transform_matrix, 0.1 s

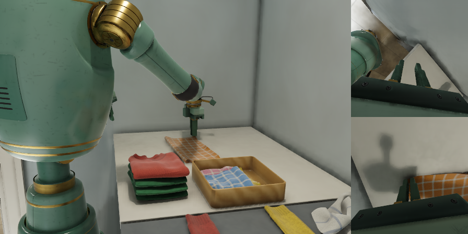R 564 -230 826, 2 -1 -100, -65 -76 0, 6. L 375 88 887, 30 0 -95, 91 -30 29, 30. Base. Camera -654 -786 1222, 86 46 -24, 47 -88 1
right matrix: 0.756 -0.654 0.018 0.564 -0.654 -0.757 -0.011 -0.230 0.021 -0.003 -1.000 0.826; gripper: 0.006
left matrix: 0.283 0.909 0.305 0.375 0.955 -0.298 0.003 0.088 0.094 0.290 -0.952 0.887; gripper: 0.030
base: 0.000 0.000 0.000

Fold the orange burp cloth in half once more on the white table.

right matrix: 0.756 -0.654 0.017 0.561 -0.654 -0.756 -0.010 -0.230 0.020 -0.004 -1.000 0.842; gripper: 0.017
left matrix: 0.283 0.909 0.305 0.374 0.955 -0.298 0.003 0.088 0.094 0.290 -0.952 0.887
